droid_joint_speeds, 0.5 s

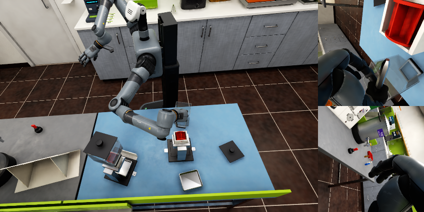R joints 148 69 -119 132 -115 46 -127, 477 -49 1018, 54 -25 -80, 66 72 22, 86, tips 16 -4 124, 28 98 125, 6 98 124, -17 98 121. L joints 57 47 110 98 -122 -100 7, -34 529 955, 6 -73 -68, 96 -14 23, 22, tips 16 -18 123, 25 -69 125, 6 -45 64, -14 -43 56. Torso joints 530. Base. Camera 118 1032 1707, -7 -62 -78, -98 20 -7

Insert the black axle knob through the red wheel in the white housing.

[0.00, 0.00, 0.00, 0.00, 0.00, 0.00, 0.00, 0.11, 0.000, 0.000, 0.000, 0.000, 0.000, 0.000, 0.000, 0.000, 0.000, 0.000, 0.000, 0.000, -0.10, 0.04, 0.19, -0.09, 0.07, 0.09, 0.06, 0.92, 0.000, 0.025, 0.008, 0.002, -0.023, 0.010, 0.000, 0.000, -0.002, 0.000, 0.000, 0.000, 0.000, 0.000, 0.000, 0.000]
